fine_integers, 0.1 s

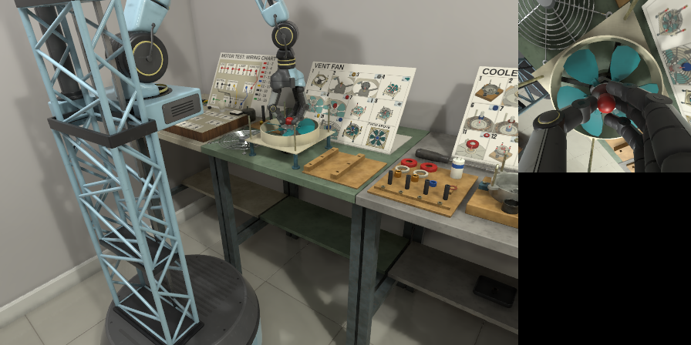R 450 -244 928, -1 0 -100, 78 -63 -1, 25, tips 0 -22 175, 30 11 174, 0 26 179, -30 11 174. Camera -541 -923 1322, 68 58 -45, 61 -79 -8
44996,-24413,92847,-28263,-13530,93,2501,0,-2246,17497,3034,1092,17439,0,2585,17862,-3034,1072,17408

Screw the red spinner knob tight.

45178,-24591,92932,-30061,-8811,72,1009,0,-446,16797,3034,1192,17439,0,822,17354,-3034,1172,17508
